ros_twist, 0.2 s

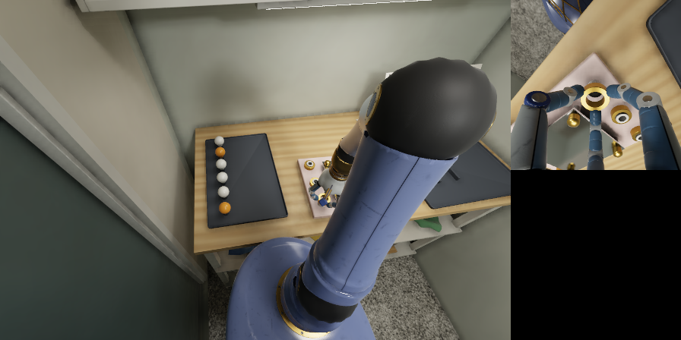R 337 -143 67, 3 1 -100, 95 31 3, 36, tips 0 -27 146, 22 12 146, -22 12 146. Base. Camera 13 140 707, 59 -9 -80, -15 -99 0

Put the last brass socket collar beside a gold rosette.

twist: {linear: {x: 0.000, y: 0.000, z: 0.000}, angular: {x: 0.00, y: 0.00, z: 0.00}}
gripper: {position: 0.020}
thumb: {thumb_x: 0.000, thumb_y: 0.013, thumb_z: -0.001}
index: {index_x: -0.012, index_y: -0.007, index_z: -0.004}
middle: {middle_x: 0.015, middle_y: -0.006, middle_z: -0.005}
cmd_vel: {linear: {x: 0.000, y: 0.000}, angular: {z: 0.00}}
